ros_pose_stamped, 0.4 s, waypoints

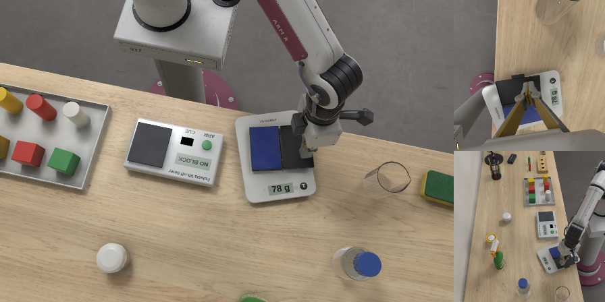R 383 458 59, 15 6 -99, 92 35 16, 0. Camera 658 323 903, -27 -5 -96, -21 98 0
pose: {position: {x: 0.3831, y: 0.4576, z: 0.0591}, orientation: {x: 0.566, y: 0.820, z: 0.068, w: 0.043}}
gripper: {position: 0.0000}

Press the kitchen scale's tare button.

pose: {position: {x: 0.4327, y: 0.4682, z: 0.0605}, orientation: {x: 0.519, y: 0.850, z: 0.084, w: 0.047}}
gripper: {position: 0.0013}
